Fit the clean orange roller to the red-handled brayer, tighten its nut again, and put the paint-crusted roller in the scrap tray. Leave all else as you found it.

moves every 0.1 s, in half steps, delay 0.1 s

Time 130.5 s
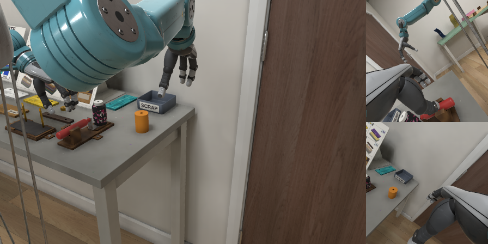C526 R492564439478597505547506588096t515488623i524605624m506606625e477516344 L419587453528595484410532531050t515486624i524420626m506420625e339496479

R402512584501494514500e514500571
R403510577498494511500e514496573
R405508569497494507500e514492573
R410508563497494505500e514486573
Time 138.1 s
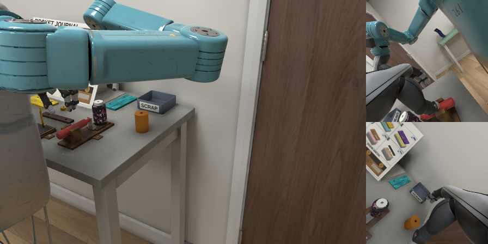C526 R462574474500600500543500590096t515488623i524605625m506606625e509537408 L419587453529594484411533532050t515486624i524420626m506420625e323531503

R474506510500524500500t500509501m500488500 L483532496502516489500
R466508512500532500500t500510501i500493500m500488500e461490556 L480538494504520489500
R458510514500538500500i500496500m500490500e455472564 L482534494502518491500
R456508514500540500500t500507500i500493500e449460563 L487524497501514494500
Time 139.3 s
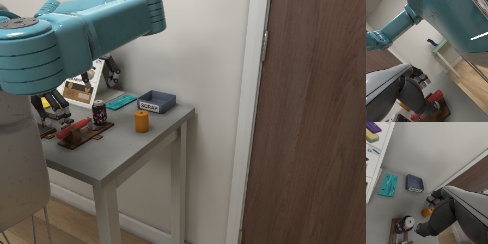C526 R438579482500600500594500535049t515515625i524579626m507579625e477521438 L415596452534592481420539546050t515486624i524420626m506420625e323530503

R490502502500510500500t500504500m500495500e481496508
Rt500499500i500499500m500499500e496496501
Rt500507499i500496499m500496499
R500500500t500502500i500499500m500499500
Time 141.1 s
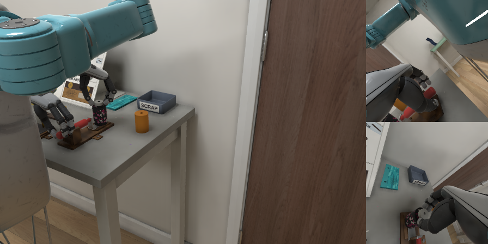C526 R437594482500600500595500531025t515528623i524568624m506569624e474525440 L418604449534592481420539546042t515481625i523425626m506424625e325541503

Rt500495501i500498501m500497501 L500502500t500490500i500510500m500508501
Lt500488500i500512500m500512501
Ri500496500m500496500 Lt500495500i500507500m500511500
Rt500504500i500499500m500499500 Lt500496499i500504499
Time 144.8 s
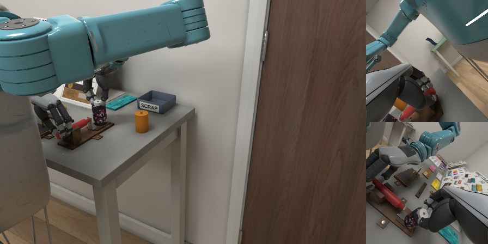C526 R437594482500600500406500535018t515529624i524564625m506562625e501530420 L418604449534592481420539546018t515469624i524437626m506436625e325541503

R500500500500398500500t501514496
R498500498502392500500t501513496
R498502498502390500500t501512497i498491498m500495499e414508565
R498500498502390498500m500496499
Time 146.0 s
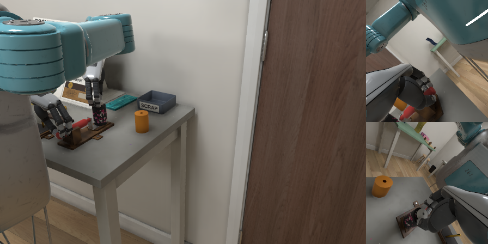C526 R436593482499600500489500401022t515526624i524565626m507562625e462536444 L418604449534592481420539546018t515469624i524437626m506436625e325541503

R504500501502588498500t500498500i500503500m500504500e567504481
R504500501500604500500t500494500i500507500m500509500 Lt501490497i498508497
R502498502500610500500t500493500e601504457
R502500502500612500500t500497500
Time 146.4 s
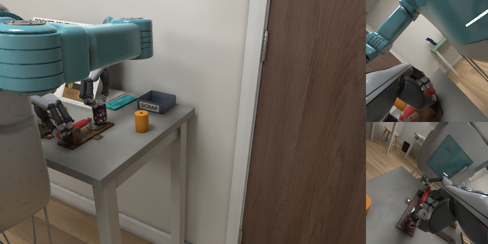C526 R437594482500600500422501437036t515520624i524571626m507571625e478537438 L418604449534592481420539546018t515469624i523437625m506436625e325541503

R502498502500612500500t500501500i500501500e603496438 Lt501488497i499509497
R502500500500612502500 Lt501487496m500505498
R502500500500612502500e585480432 Lt501486496i499510497
R500498500500606502500
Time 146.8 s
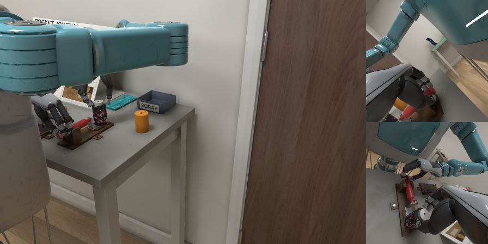C526 R437594482501600500400501502035t515522624i524572626m507572625e497536425 L418604449534592481420539546017t515469624i524437625m507437625e325541503

R498498500500592502500e544448457
R500500500502582502500
R500500500502576500500
R500498498500568502500e502448491
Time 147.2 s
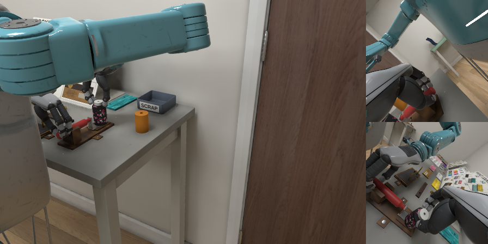C526 R438594482501600500420501560035t515522624i524572626m507572625e503524418 L418604449534592481420539546017t515469624i524437625m507437625e325541503

R497498497498564502500e505488493
R499502496498566502500e510536491 Lt501488496
R500502500500580500500e506572499
R501498504502596500500
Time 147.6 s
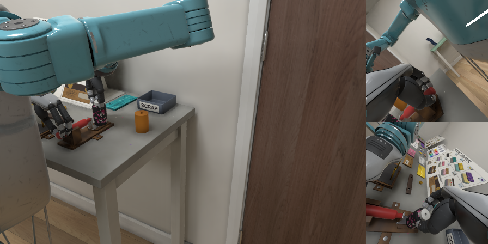C526 R437594481500600499458501591035t515522624i524572626m507572625e504528417 L418604449534592481420539546017t515469624i524437625m507437625e325541503

R501496504502606500500
R501498504502610500500
R500500502500612500500e430518563
R498500500500612498500t500503500i500496500m500498500e417508568 Lt502487496
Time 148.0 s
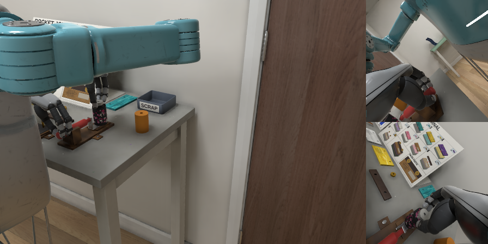C526 R437593482498600500543500590035t515522624i524572626m507572625e495535426 L418604449534592481420539546017t515469624i524437625m507437625e325541503

R498500500500612498500t500506500i500494500m500495500e414508563
R500502498498608498500i500494500e414488556
R500502498498590498500t500505500i500495500m500495500e426468543
R500498498499568496500t500504500m500495500e443464529
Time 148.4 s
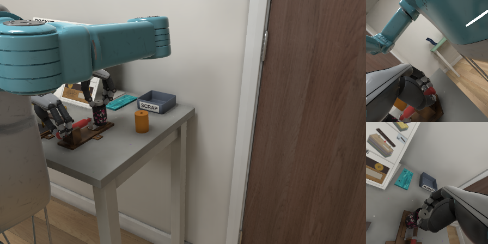C526 R437594482499600500588501547024t515527625i524565626m507567625e479533438 L418604449534592481420539546017t516469624i524437625m507437625e325541503

R500498500500538498500t501508498i500496499m500497499
Rt503519494i499491497m499494497
Rt503524492i498488496m499492496
Rt503519494i498491497m500493497
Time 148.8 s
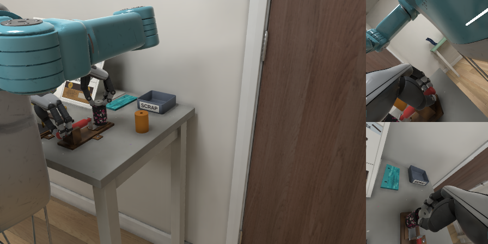C526 R437594482499600500595500531019t514530624i524564625m506565624e475531440 L418604449534592481420539546017t516469624i524437625m507437625e325541503

Rt503519494i498489497m500492497
R500498500500488500500t503512497i499493498m500495499
R500498500500466500500
R500500500500438500500t502511497m500496499e541474481
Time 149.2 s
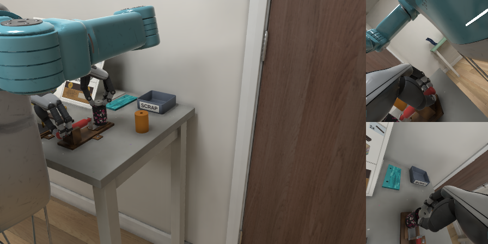C526 R437594482500600500591500541020t515529624i524564625m506564625e477530439 L418604449534592481420539546017t516469624i524437625m507437625e325541503

R500500502500412500500i499493498m500497499
R502500502500394500500t500511497
R502500500500388500500t500512497e580474445
R500500500500388500500
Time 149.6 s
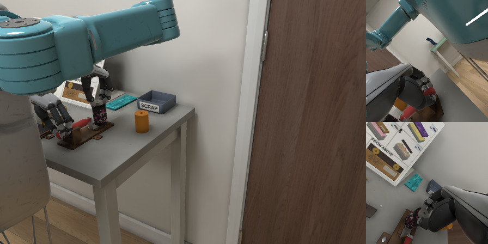C526 R437594482500600500543500590020t515528624i524564625m506564625e491524430 L418604449534592481420539546017t516469624i524437625m507437625e325541503

R498500500500390500500e568478439
R500500500500394502500i499494498m500498499
R500500498500404502500t500511497e534468460
R500500498500412502500e510454479
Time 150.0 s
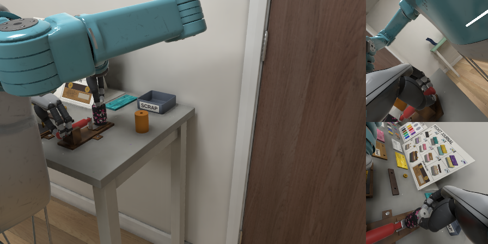C526 R437594482501600500463500593020t515529624i524564625m506565625e501519420 L418604449534592481420539546017t516469624i524437625m507437625e325541503

R500500500500426502500t501512497i499492498m500496499
R500500502500438502500t502513496m500495498
R500500502500444500500t502514496i499491498e502516502
R498500502500446500500t501513496e518564496
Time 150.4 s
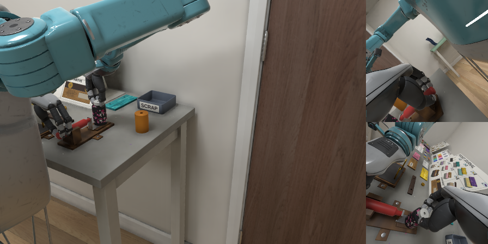C526 R437593482500600500430500571019t515530624i524565626m506564624e501515419 L418604449534592481420539546017t516469624i524437625m507437625e325541503

R498500500500436500500t501511497i498491498m500496499e516600498
R500500498500422500500e501606506
R502500498500412500500t501512497
R500500498500402500500t501511497i499492497
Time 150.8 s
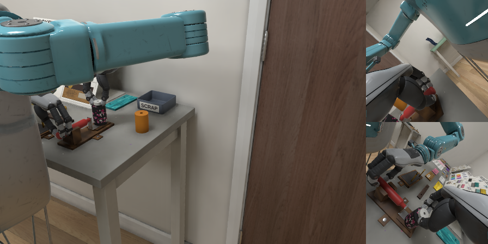C526 R437593482500600500404500526020t515529624i524564626m506564625e501534421 L418604449534592481420539546017t516469624i524437625m507437625e325541503

R498500500502394500500t500510498i499493498m500497499
R498500500502388500500
R500500500502388498500m500498499e405500569
R500500500502388498500t501510497
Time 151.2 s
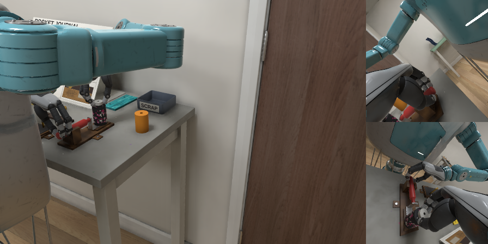C526 R437593482499600501413499451020t514529625i524564626m506564625e485538433 L418604449534592481420539546017t516469624i524437625m507437625e325541503

R500500500502388498500t501509497i499494498
R500502500501388496500t501508498m500499500e397484544
R500500500501396496500t500506499i500497499
R500500500501414496500t500502500i500499500m500501500
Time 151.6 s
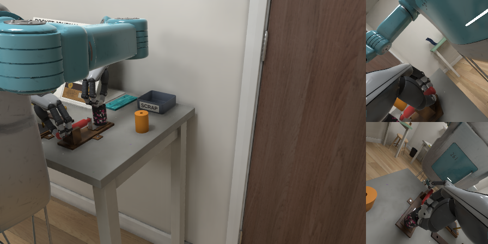C526 R437593482498600500479499402021t515527625i524564625m506564625e466536443 L418604449534592481420539546017t516469624i524437625m507437625e325541503

R502500500501444496500t499500500i500501500
R502500502501494496500t499500500i500502500m500502500
R502500502501542496500t500499500i500503500m500503500
R502502502502580498500t500498500i500503500m500503500e556504485
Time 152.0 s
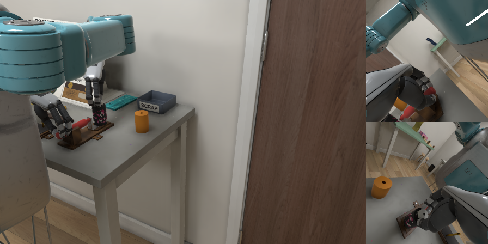C526 R437593482499600500481500402024t514526625i524566625m506566625e463536444 L418604449534592481420539546017t516469624i524437625m507437625e325541503

R502502502502602498500t500494499i500507500m500506500
R502500502500610500500t501495499i500505500
R500498500500612502500t501497500e605506449
R502498500500612500500
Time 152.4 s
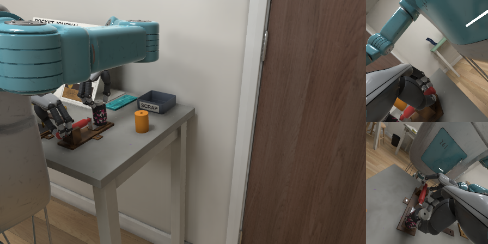C526 R437593482500600500414501449035t515521624i524572625m506571625e482538436 L418604449534592481420539546017t516469624i524437625m507437625e325541503

R502500500500612500500m500501501
R500500500500612502500t500501500e587488431
R500500500500608502500
R500498500500598502500e554460449
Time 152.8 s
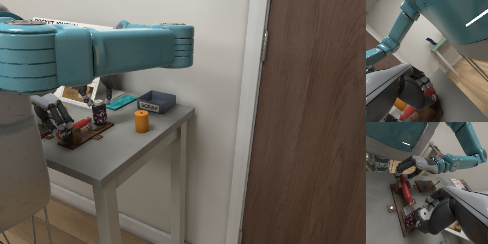C526 R437594482501600499403501524035t515521624i524572625m506572626e499535423 L418604449534592481420539546017t516469624i524437625m507437625e325541503

R500500500502588502500e535442465
R500498500502580502500 Lt500487497m500504499
R500498498500572502500
R498500498500568502500e506490490
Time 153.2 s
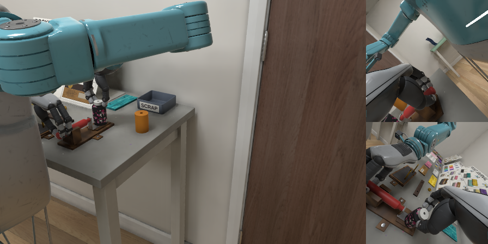C526 R437593482501600500430500572035t515522624i524572625m506572626e504523418 L418604449534592481420539546017t516469624i524437625m507436626e325541503

R498502498500570502500e508530492 Lt500488497
R500500500500578502500 Lt500490497i498509497m499503499
R500498502500586500500 Lt500492498i498508498m499502499
R499498504500594500500 Lt500493498
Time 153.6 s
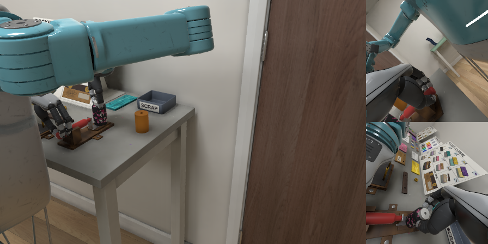C526 R437594482500600499472501596035t515522624i524572625m506572626e503529418 L418604449534592481420539546018t515469624i524437625m506436626e325541503

R500500502502604500500 Li499507498
R500500502502610500500e438522559 Lm500502499
R498500502500612500500t500501500i500499500m500498500
R498500500500612498500t500505500i500495500m500494500e416522562
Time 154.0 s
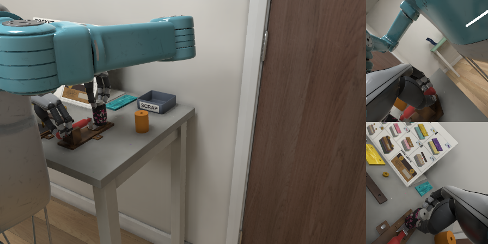C526 R437593482499600501555500584034t515522624i524571625m506571626e492535429 L418604449534592481420539546018t515469624i524437626m506436625e325541503

R500502498498610498500e413498559 Lt500491498i499508498
R500500498498596498500t500505500i500495500m500494500e421472549 Lm500503499
R500498500498576498500t500504500i500495500m500496500e436464535
R500500500500546498500t500501500i500499500m500499500
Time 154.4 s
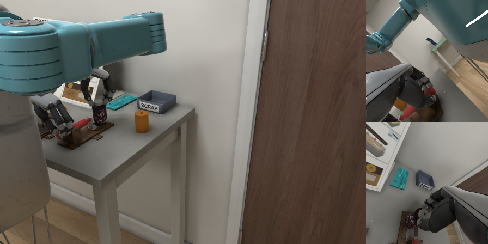C526 R437593482499600501594500535023t515527625i524565626m506565626e477532439 L418604449534592481420539546018t515469624i524437626m506436625e325541503

R500500500500520498500t501510498i499496499m500495498e481488508 Lt500493498i499507497m500502499
Rt502520494i499491497m500490495 Lt500494498
Rt502523492i499489496m499488494 Li499506498
Rt502519493i499491497m499489495 Lt500492498i499507498
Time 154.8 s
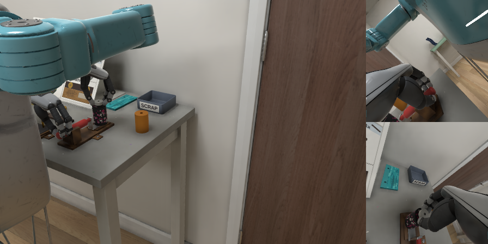C526 R437594482500600500595500531018t515530624i524563625m506564625e475530440 L418604449534592481420539546018t515469624i524437625m507436625e325541503

R500498500500492500500t501518494m499489496 Lt501487496i499510497m500505498
R500498500500472500500t501517495 Lt501485496m500506498
R500498500500446500500 Li498511497
R500500500500418500500t500516495i499493498m500491497
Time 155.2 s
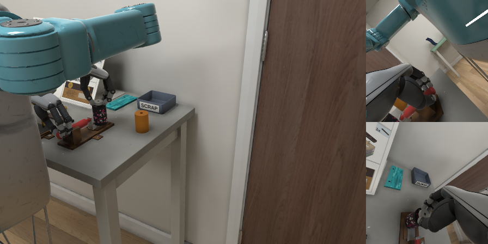C526 R437593482500600500587500549019t516529624i524563625m506563625e479529438 L418604449534592481420539546017t515469624i524437625m507436625e325541503

R500500500500400500500t500515496i499494499e569470460 Lt501487496m499505498
R500498500500392500500t500514496m500493497 Lt501489497i499510497m499504499
R500498500500390502500t499513497i499495499e578476439 Lt501490497i499509497m500503499
R502500500500388502500t499511497i499496499m500494498 Lt501491497i499508497
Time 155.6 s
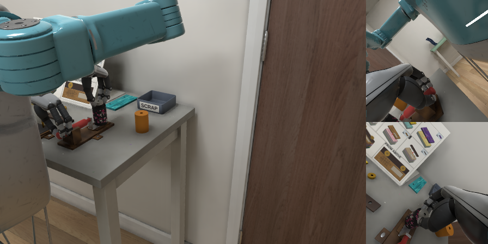C526 R437593482500600500521500598019t516529624i524563625m506563625e493524428 L418604449534592481420539546017t515469624i524437626m507436625e325541503

R502500498500390500500t499510498e559478442 Lt500492498i499508498m500502499
R500500498500400500500t499509498i500497499m500495499
R500500498498410502500t498508498m500495498e513456477 Lt501490497m500503499
R500500500498422502500t498507498i500497499m500496498 Li498509497
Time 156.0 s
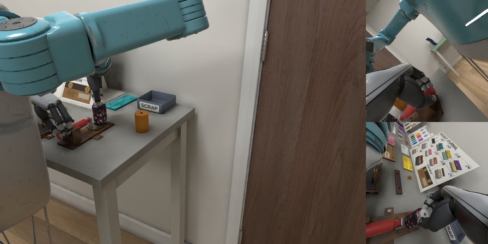C526 R437593482501600500459501591019t516529624i524563625m506564626e501517419 L418604449534592481420539546018t515469624i524437626m507436625e325541503

R500500502500436502500t499506498 Li498508497
R500500502502444502500i499498499 Lt500491498
R500500502502446500500t500508498i499497499m500495498e514548497
R500500502500440500500t500512497i499495499m500493498e518592498 Lt501489497i499509497m499504499
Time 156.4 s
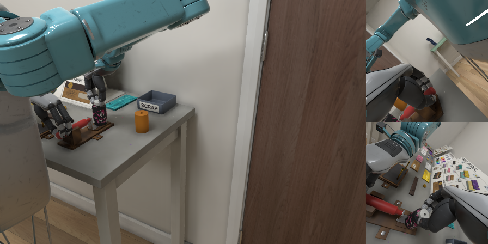C526 R437593482500600501425500566020t515528624i524563625m506564625e501517419 L418604449534592481420539546018t515469624i523437625m507436625e325541503

R502500502500426500500t500515495i499494498m500492497e509612502
R502500500500416500500t500516495i499493498
R502500500500404500500t499514496i499494498 Lm500503499
R500500502500394500500
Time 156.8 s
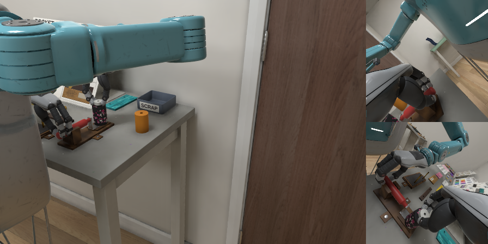C526 R437593482499600500400499505019t516529624i524563625m507564625e499535422 L418604449534592481420539546017t515469624i524437625m506436626e325541503

R498500502500390500500 Lt501490498
R498500500502388498500 Li499508498
R500500500502388498500e400494566 Lm500502499
R500500500502388498500 Lt501491498
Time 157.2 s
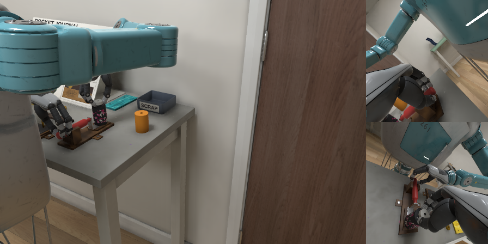C526 R437593482498600501420499440019t516529624i523563625m507564625e482538436 L418604449534592481420539546018t515469624i524437626m506436626e325541503

R500500500501388496500 Lt500494498i499507498m500501499
R500500500501390496500t499511497i500496499m499494498e402484537 Lt500495498i499506498
R500500500501406496500t500504499i500499500m500498499 Lt500496499i499505499
R500500500501432496500t500499500i500501500m500501500 Lt500494498i499506498
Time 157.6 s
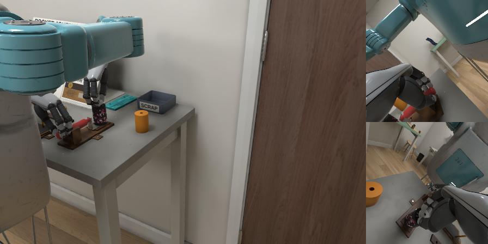C526 R437593482498600500488500401020t516528624i524563625m506564625e464536443 L418604449534592481420539546019t515470624i524437626m507436625e325541503

R500500500499480496500i500501500m500502500 Lt501490498i499508498m500504499
R500500500499528496500t499499500i500502500m500502500 Lt501489497
R500500500500570498500t499499500i500503500m500503500 Lt501488496i499509497m500505498
R502500500500596498500t499495500i500506500m500506500e575506477 Lt501490497
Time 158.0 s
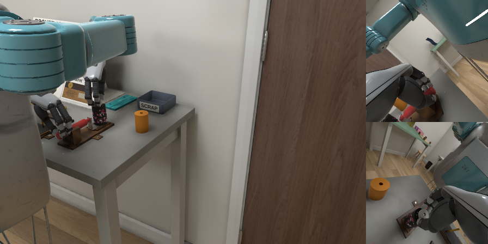C526 R437593482499600500471500404024t516526624i524565625m506566625e466537443 L418604449534592481420539546017t515469624i524437626m507436625e325541503

R502500500500608500500t500494500i500507500 Lt500491498i499508498m499504499
R502500500500610500500t500496500
R500498500500612500500t500499500i500502500e604504442 Lt501489497i498508497
R500498500500612500500 Lt501490497
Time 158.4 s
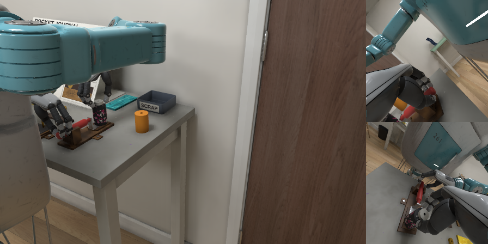C526 R437593482501600500407501462035t515522624i524572625m506571625e486538433 L418604449534592481420539546018t515469624i524437626m506436626e325541503

R502498500500612502500e591488432 Lt501492498i499507498m500502499
R502500500500610502500 Lt501493498
R500500500500600502500 Lt501492498
R498500500500590502500e537448463
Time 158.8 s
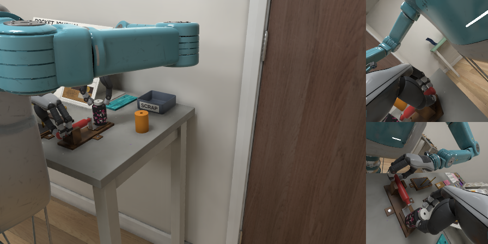C526 R437593482501600500404501528035t516522624i524572625m506572625e501534421 L418604449534592481420539546018t515469624i524437626m506436625e325541503

R500500500502582502500
R500498500500574502500
R497500497500570502500e506478490
R498500498500570500500e506518492
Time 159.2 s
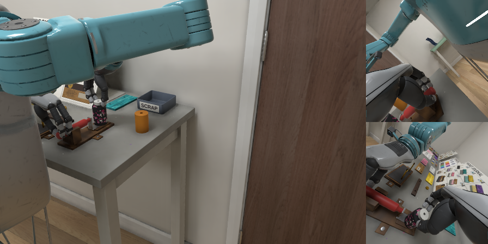C526 R437593482501600500433500574035t516522624i524572625m506572625e504524417 L418604449534592481420539546018t515469624i524437626m506436625e325541503

R500500500500578500500 Lt500493498
R502500502500586502500
R499498504502594502500
R499498504500602500500
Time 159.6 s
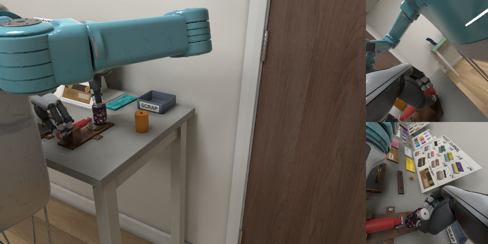C526 R437593482499600500495500600035t516522624i524572625m506572625e502531419 L418604449534592481420539546018t515470624i524437626m506436625e325541503

R498500502500608500500e440520561 Lt501491498
R500502500500612498500
R500500500500612498500t500505500i500496500m500495500 Li499508497m500503499
R500500498498612498500e413504559
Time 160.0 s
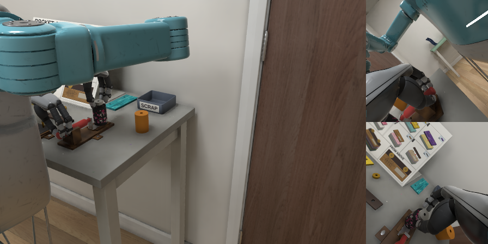C526 R437593482499600500560500580033t516523624i524571625m506571625e489536431 L418604449534592481420539546018t515469624i524437626m506436625e325541503

R500500498500600498500i500496500m500495500e419474549
R500500500499580496500t499504500i500496500m500495500e433462538
R500500500500552498500i500496500e456472522
R500500500498524500500t500499500i500501500m500499500
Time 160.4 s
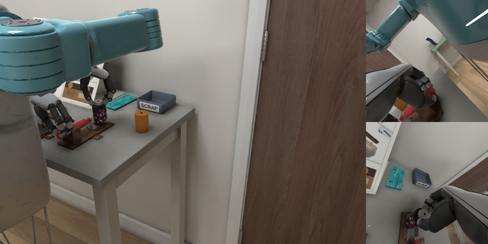C526 R437593482500600501594500534023t515527624i524566625m506565626e476531439 L418604449534592481420539546018t515469624i524437625m506436625e325541503

Rt502510497i499497499m500495498
Rt503522493i498491497m499490495
Rt503527490i498488496m499487494
R500498500500496498500i499488496
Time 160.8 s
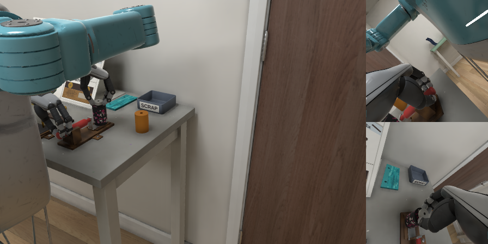C526 R437593482499600500595501532019t515530623i523565625m506563624e475531440 L418604449534592481420539546018t515469624i524437625m506436625e325541503

R500498500502478500500t503526490i499487496m500487495
R500498502502452500500m500488495
R500498502500424500500t502519494i498491498m500491497e552472474
R500498502500402500500t501515495i498493498m500493497
